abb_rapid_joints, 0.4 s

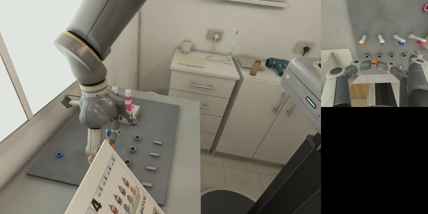R joints -34 58 -31 93 22 57 64, 598 113 118, -13 -1 -99, -7 -100 2, 11, tips 0 -20 158, 30 106 171, 0 14 160, -30 107 171. Torso joints 905. Base. Camera 429 451 523, 9 -81 -58, -98 -18 10
MoveAbsJ [-34.1,57.8,-31.2,92.9,22.5,56.6,64.2], vmax, fine, tool0;
g_MoveTo 11.2;
Set_thumb [0.0,-20.1,158.1];
Set_index [30.3,106.1,171.4];
Set_middle [0.0,14.5,159.8];
Set_ring [-30.3,106.9,170.5];
Set_torso [904.8];
Set_base [0.0,0.0,0.0];

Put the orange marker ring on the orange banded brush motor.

MoveAbsJ [-29.0,53.9,-30.0,93.1,13.6,57.4,48.2], vmax, fine, tool0;
g_MoveTo 0.0;
Set_thumb [0.0,-17.0,156.7];
Set_index [30.3,110.6,168.1];
Set_middle [0.0,9.9,157.7];
Set_ring [-30.3,104.0,171.7];
